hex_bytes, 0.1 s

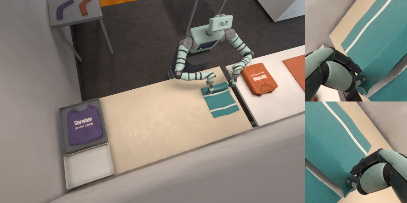R 604 1343 608, -3 100 7, 36 7 -93, 0, tips 14 37 102, 18 49 105, 4 45 104. L 838 1344 680, -2 100 7, -23 -7 97, 0, tips 16 -37 102, 17 -50 105, 3 -46 104. Base. Camera 1430, 2 94 34, 100 -3 0

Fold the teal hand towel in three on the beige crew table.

7FB7FC7FF800800800FFF8008008008008008008008008008058037FD800800800FFF800800800800800800800800800839805800
